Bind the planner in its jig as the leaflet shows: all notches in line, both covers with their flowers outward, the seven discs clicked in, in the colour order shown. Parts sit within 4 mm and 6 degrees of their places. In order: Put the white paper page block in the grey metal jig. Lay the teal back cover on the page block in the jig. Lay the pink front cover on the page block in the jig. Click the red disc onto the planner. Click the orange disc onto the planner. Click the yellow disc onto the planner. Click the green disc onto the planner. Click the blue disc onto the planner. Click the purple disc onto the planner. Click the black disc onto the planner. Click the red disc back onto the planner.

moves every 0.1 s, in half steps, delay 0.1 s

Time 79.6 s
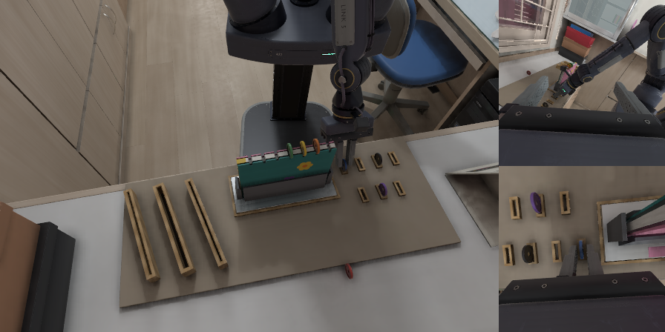C559 R552665348507591458401500483016e536542408 L614587391411507455455469584110e630518442

hold
hold
hold
hold
hold
R498494502
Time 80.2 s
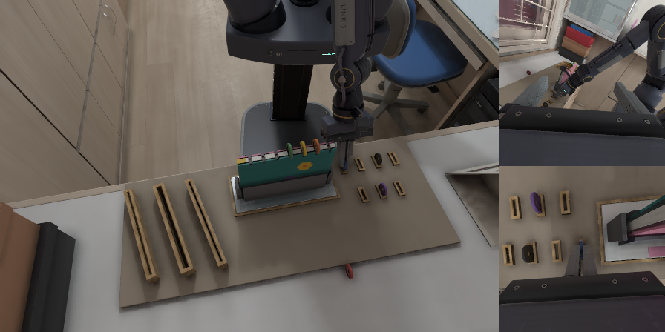C559 R552665348507591458401500483004e536542408 L614587391411507455456469584110e630518442

R500468502
R500440500
R500430500
R498438502
R498464502
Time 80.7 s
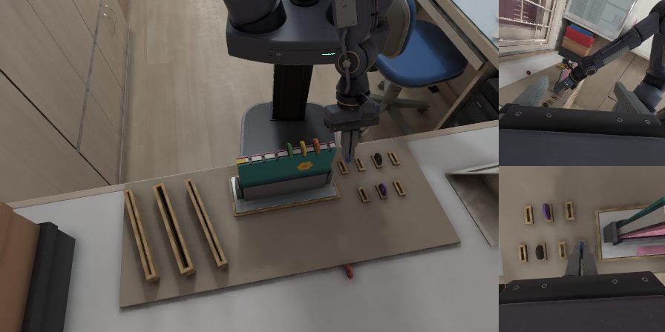C559 R552653348507591458401500483004e532535411 L614587391411507456456469584110e630518442

hold
hold
hold
R488464501
R478428498
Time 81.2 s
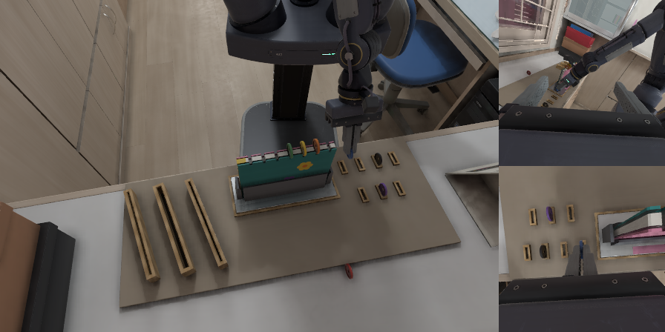C559 R552650348507591458401500483004e529532412 L615587391411507456456469584110e630518442

R470406498502498500500
R466400496e419444520
R462400495e417450522
R453404491502500502500
R431434481
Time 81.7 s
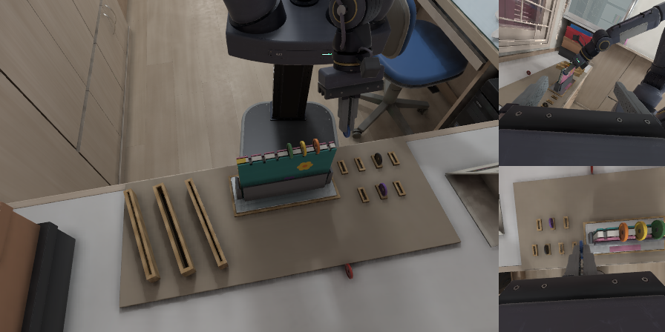C559 R543624346507591459402500482004e511518418 L614587391411507456456469584110e630518442

R408468470
R395488465502502500500
R393496463
R399502467502500500500
R410510470
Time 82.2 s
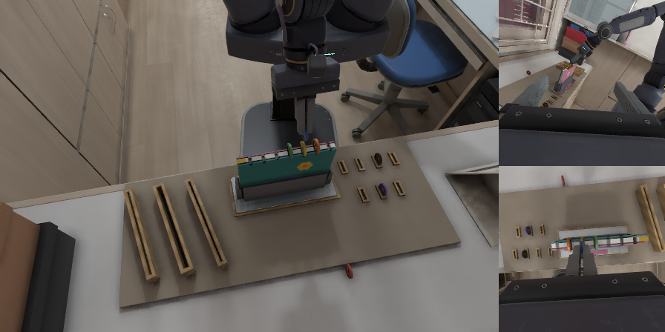C559 R518618337507592461401500483004e491514416 L614587391411507456456469584110e630518442

R436524480
R469532492
R490524499
hold
hold
